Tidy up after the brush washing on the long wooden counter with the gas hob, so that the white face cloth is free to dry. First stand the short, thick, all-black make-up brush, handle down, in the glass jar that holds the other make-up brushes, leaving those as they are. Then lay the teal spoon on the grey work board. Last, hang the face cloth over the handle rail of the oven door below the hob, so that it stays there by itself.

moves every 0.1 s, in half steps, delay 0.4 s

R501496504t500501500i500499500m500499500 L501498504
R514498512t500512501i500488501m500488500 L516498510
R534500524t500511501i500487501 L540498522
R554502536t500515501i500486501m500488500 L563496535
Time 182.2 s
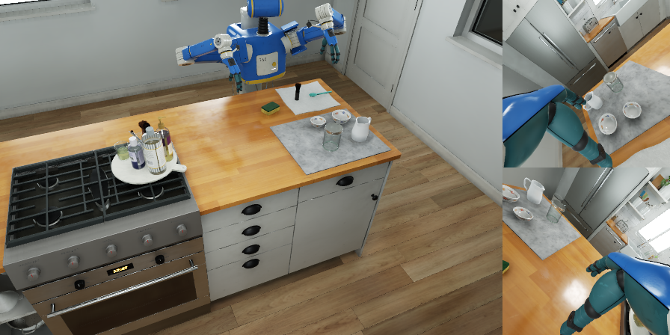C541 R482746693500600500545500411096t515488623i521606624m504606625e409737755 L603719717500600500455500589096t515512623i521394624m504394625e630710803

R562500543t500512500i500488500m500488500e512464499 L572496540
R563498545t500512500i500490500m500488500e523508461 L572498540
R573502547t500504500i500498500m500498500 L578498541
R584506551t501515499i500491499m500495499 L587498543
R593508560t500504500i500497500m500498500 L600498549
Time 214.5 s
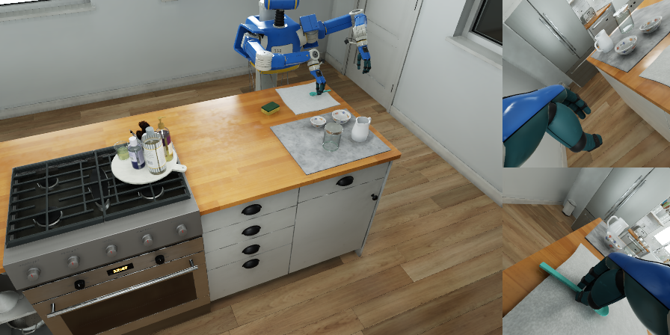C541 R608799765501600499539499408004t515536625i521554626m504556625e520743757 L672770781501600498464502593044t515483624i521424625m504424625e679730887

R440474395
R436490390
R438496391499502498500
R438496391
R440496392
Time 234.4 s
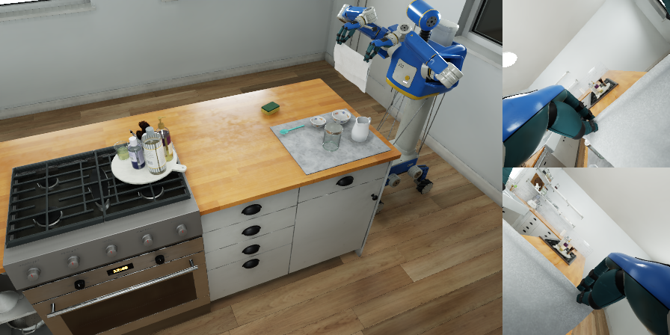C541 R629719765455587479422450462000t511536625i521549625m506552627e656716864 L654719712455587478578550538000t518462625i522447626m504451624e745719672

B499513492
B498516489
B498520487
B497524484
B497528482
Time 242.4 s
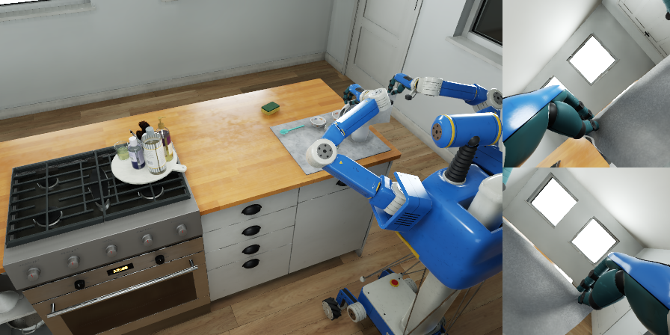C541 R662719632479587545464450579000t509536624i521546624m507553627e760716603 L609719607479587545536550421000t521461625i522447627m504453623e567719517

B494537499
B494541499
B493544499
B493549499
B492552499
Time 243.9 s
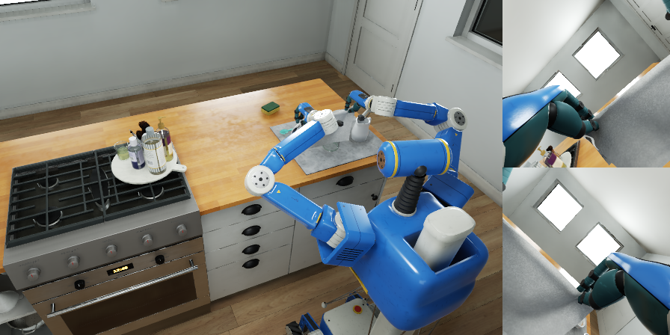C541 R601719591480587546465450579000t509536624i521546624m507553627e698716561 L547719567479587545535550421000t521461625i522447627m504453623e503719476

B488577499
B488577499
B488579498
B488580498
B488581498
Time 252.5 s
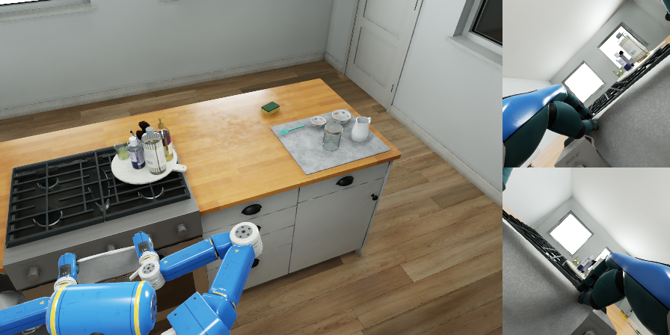C541 R401787465475574563472433568000t508536624i521546624m507553628e499751442 L347787443475574562528567431000t521461625i522446627m504453623e294755352

R498582494507500502500e485558491 L496582495e513552497
R500556497507500502500e489540493 L499558496504500502500
R502528499 L500528497
R502508499
hold
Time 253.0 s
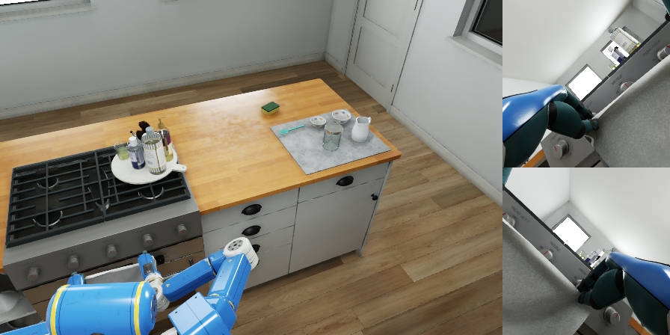C541 R400814465473569568475427564000t509537624i521547624m507553628e495770441 L345814443472568568526573437000t521460625i522446627m504453623e297773351

hold
hold
hold
L499494498
R501496502 L498494501
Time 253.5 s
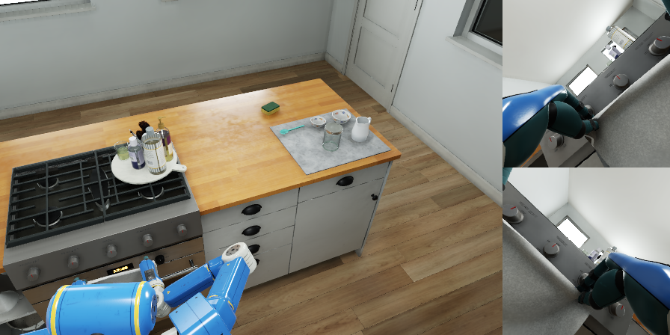C541 R399820464472567569475425562000t509537624i521547624m507553628e493775440 L345820443472567569525574438000t521460625i522446627m504453623e298778351

hold
hold
hold
hold
hold
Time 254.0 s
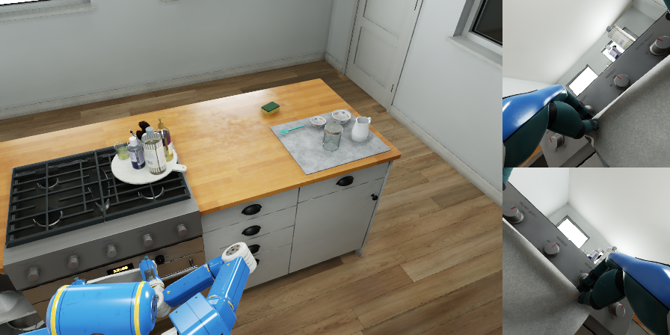C541 R399819465472567569475425562000t509537624i521547624m507553628e493775440 L345819443472567568525574438000t521460625i522446627m504453623e298778351

hold
hold
hold
hold
hold
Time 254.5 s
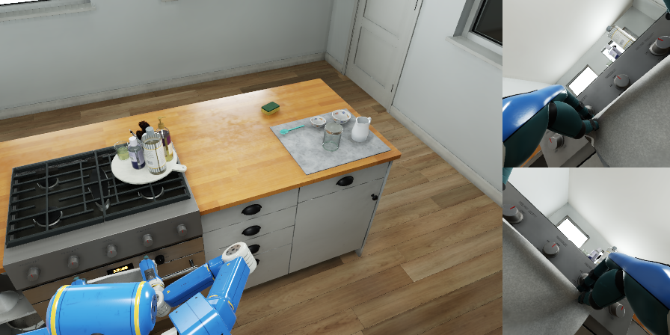C541 R399819465472567569475425562000t509537624i521547624m507553628e493775440 L345819443472567568525574438000t521460625i522446627m504453623e298778351

hold
hold
hold
hold
hold
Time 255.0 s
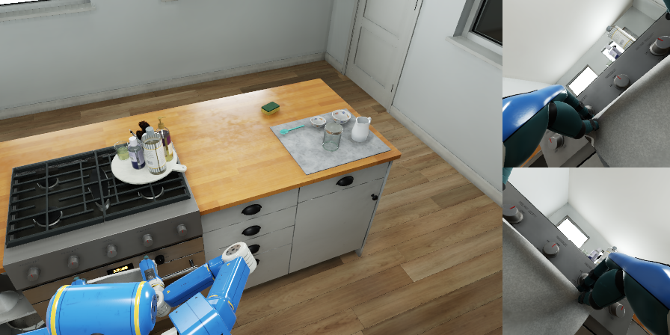C541 R399819465472567569475425562000t509537624i521547624m507553628e493775440 L345819443472567568525574438000t521460625i522446627m504453623e298778351

hold
hold
hold
hold
hold
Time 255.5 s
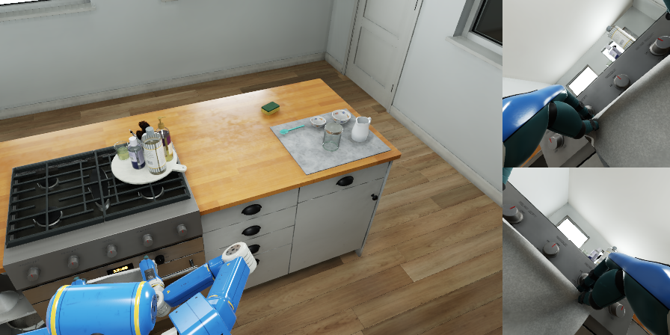C541 R399819465472567569475425562000t509537624i521547624m507553628e493775440 L345819443472567568525574438000t521460625i522446627m504453623e298778351

hold
hold
hold
hold
hold
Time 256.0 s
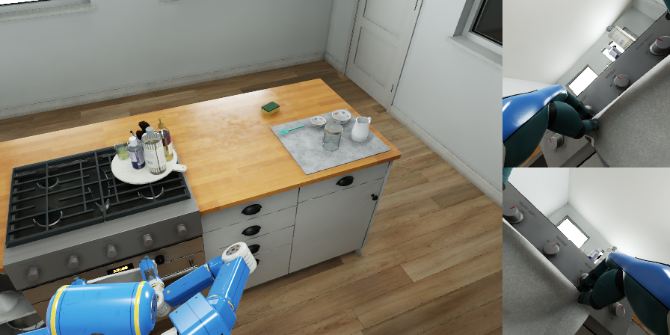C541 R399819465472567569475425562000t509537624i521547624m507553628e493775440 L345819443472567568525574438000t521460625i522446627m504453623e298778351

R500526503 L500526503504500502500
R499558508504500502500 L498558507507500502500
R499588511507500502500e482550486 L497588512507502502500e525554506
R497594515507500502500e476552486 L495594517507502502500e529552511
R493590523507498502500e472548487 L491590525508500504500e532550515
R491580530505498503500e472544487 L488580530508500504500e535546518
R488558540504500502500 L485558540e530532522
R483536546 L483536546e523516525
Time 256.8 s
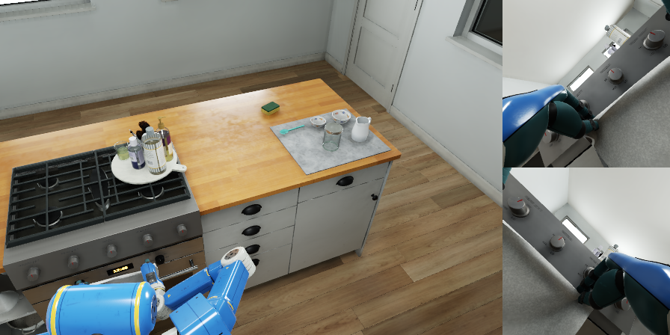C541 R399831467472564571476424560000t509537624i521547624m507553628e490783438 L344831445472565571524576440000t521460624i522446627m504453623e302786352

R480516552 L478516553e517504528
R479506554 L476506554
R481508550 L478508550497500500500
R483518544496500498500 L484518541496500498500
R489536529492500496500 L489534529493500498500
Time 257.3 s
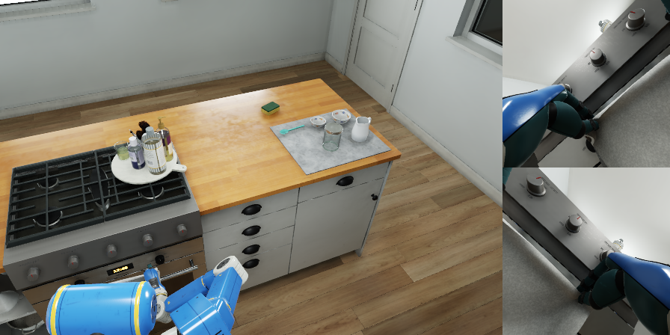C541 R396846475471562573477421557000t509537624i521547624m507553628e485790436 L342846453471561574523579443000t521460624i522446627m504453623e308793356

R496546514489500496500e481512495 L494546515490500497500
R500554503488500497500e481516492 L498554504488500494500
R500552503488500497500e481514492 L498552501488500494500
R501552502486500496500 L500550500486500496500
R502548499485498494500 L499548498486500496500e516510510
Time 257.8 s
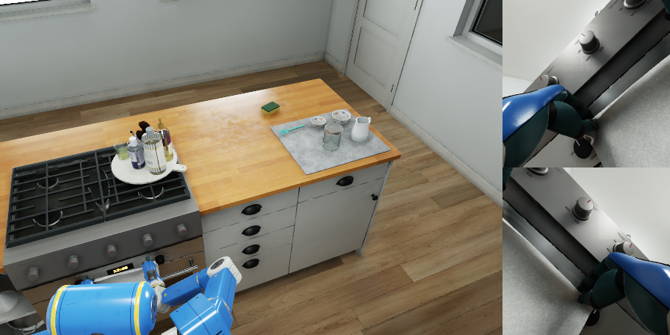C541 R391853486472565571476424560000t509537624i521547624m507553628e478792435 L337852465471564572523577441000t521460624i522446627m504453623e313795361

R502544499485500494500 L499546498485500494500e514508512
R502538499487500493500 L499538498488500494500
R502526499 L502524499490500497500
hold
L499498498
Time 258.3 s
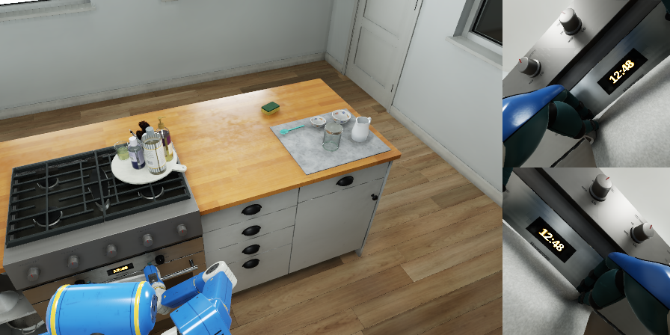C541 R391866486474573563473432568000t509536624i521546624m507553628e475796434 L337866465474572564527569433000t521461625i522446627m504453623e317798363

hold
hold
hold
hold
hold
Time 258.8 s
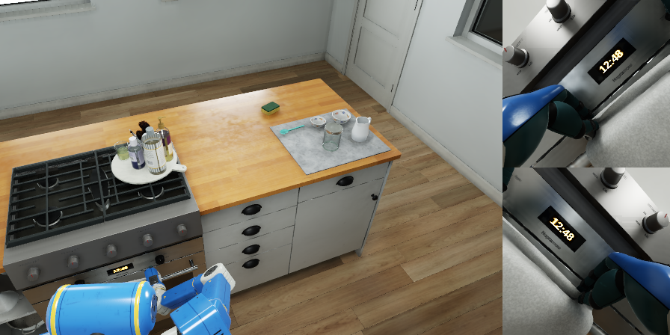C541 R391871486476577560471436571000t509536624i521546624m507553627e474797433 L337871465476576560528565429000t521461625i522446627m504453623e318799364

hold
hold
hold
hold
hold
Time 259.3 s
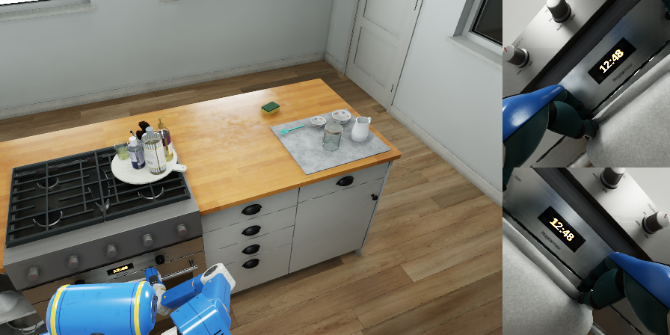C541 R391871486476577560471436571000t509536624i521546624m507553627e474797433 L337871465476576560528565429000t521461625i522446627m504453623e318799364

hold
hold
hold
Rt510533485i498483491m498486492 Lt498469485i496525488m500505497
Rt508519493i499495497m498495495 Lt497483493i498512495m500496500
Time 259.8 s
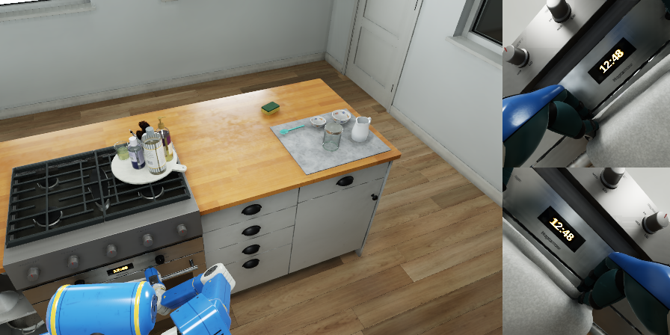C541 R391871486476577560471436571000t509536624i521546624m507553627e474797433 L337871465476576560528565429000t521461625i522446627m504453623e318799364

Rt507499499i500513502m498511500 Lt495504498i499495498m500484501
Rt507489500i500521501m501516500 Lt494514500i499487499
Rt507486500i501521500m501514498 Lt494516500i499486498m500481502
Rt504486501i500516499 Lt496515500i499486499m500489501
Rt501494501i500506500m500502499 Lt499505500i500495500m500494501
Ri500500501 Lt499503500
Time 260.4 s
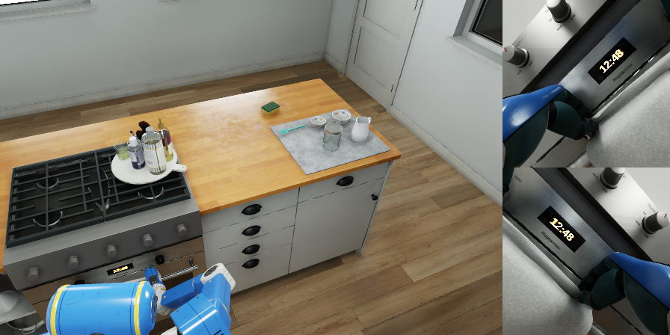C541 R391871486476577560471436571008t513536623i521557626m504561627e474797433 L337871465476576560528565429007t518464623i521442626m504442624e318799364

R501494494 L502494496t500502501i500502500
R503480490i500498500 L505480491i500502500
R506466485498500501500t500496501 L506466482500498497500
R508458481t500498500 L510458477
R512456473t500501500e523476513 L511458469t500499500
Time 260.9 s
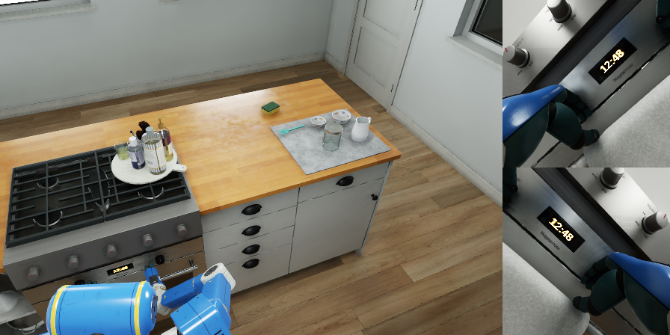C541 R391871486476577560471436571028t516527624i521570626m504569625e474797433 L337871465476576560528565429028t515474624i521430625m504431625e318799364

R515456458e526478510 L518456458e472478484
R522456444e533480507 L524456443e470478478
R528454429e540484502 L528454429e468480469
R532452421e538486500 L531454420e470486462
R533452416e537488499 L533452416e473486463
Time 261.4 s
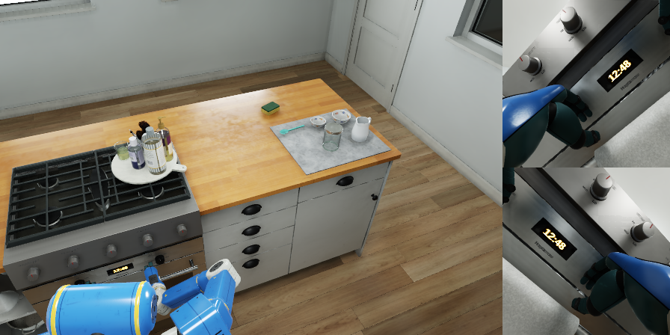C541 R393863482476577559472436572029t516524625i521568625m504568625e479793435 L339863460476576560529564429029t515476624i521432625m504431625e313796361

R531456422e532492498 L532456424
R525464437e523494497 L525464437
R518474458 L517476456
R508486478 L510486477
hold
